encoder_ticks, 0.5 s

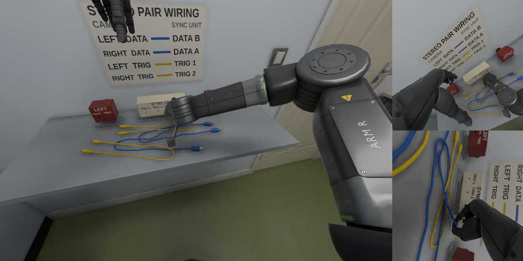R joints 121 21 -122 99 46 -57 38, 627 -95 39, 53 -51 -67, 69 72 0, 3, tips 13 35 125, 16 61 126, 7 45 63, -10 43 56, -22 42 51. L joints 127 9 -62 66 73 -112 52, 503 31 358, 0 0 -100, -100 0 0, 96, tips 15 12 123, 21 -106 124, 4 -106 125, -13 -107 122, -28 -104 102. Torso joints 230. Base. Camera 129 -22 396, 73 -20 -65, -24 -97 3
3420,2290,664,3170,2568,1399,2476,3,13,35,125,16,61,126,7,45,63,-10,43,56,-22,42,51,3494,2152,1345,2802,2877,770,2645,96,15,12,123,21,-106,124,4,-106,125,-13,-107,122,-28,-104,102,230,0,0,2048

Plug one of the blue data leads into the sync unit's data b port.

3451,2406,640,3239,2513,1626,2358,0,15,48,121,17,48,122,7,45,63,-10,42,56,-22,42,51,3495,2151,1345,2801,2877,770,2644,96,15,12,123,21,-106,124,4,-106,125,-13,-107,122,-28,-104,102,230,0,0,2048
